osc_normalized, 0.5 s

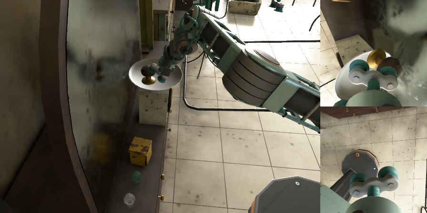R 526 -7 470, -2 16 -99, 80 -59 -11, 40. L 658 437 309, 50 18 -85, 80 29 53, 0. Camera 76 902 858, 56 -46 -69, -63 -77 0

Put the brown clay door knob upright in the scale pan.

[0.000, 0.000, 0.000, 0.000, 0.000, 0.000, -1.00, 0.355, -0.436, -0.194, -0.001, 0.003, -0.030, 1.00]
